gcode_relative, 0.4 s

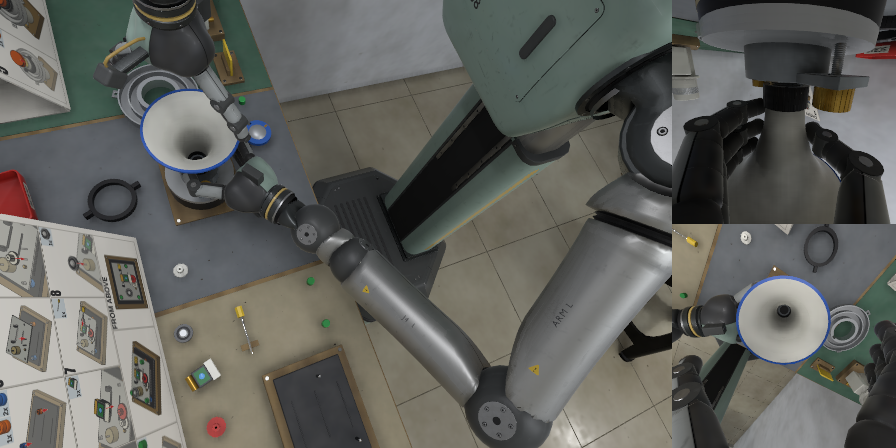R 519 -69 263, 0 0 -100, 60 -80 0, 126, tips 0 -92 135, 23 90 136, 0 91 136, -23 90 136. L 519 -67 120, 58 -81 -11, 82 58 4, 39, tips 0 29 145, 23 -26 146, 0 -27 147, -23 -34 146. Base. Camera 550 296 766, -30 -26 -92, -92 35 20

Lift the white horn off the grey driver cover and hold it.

T2 G91 G1 X-0.3 Y-0.5 Z0.6 A0.0 B0.1 C2.6 S23.8
T2 M100 (index) 0.0 1.1 0.2
